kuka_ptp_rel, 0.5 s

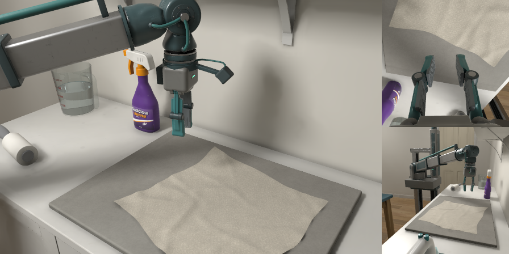R joints -52 101 181 182 -1 -102 34, 552 629 130, 1 -2 -100, 31 -95 2, 34. Torso joints 561. Camera 996 88 473, -55 71 -45, 80 60 -3

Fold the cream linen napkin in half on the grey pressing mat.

PTP_REL {A1 -3.31, A2 -3.03, A3 35.0, A4 35.0, A5 -1.20, A6 2.76, A7 -9.48}
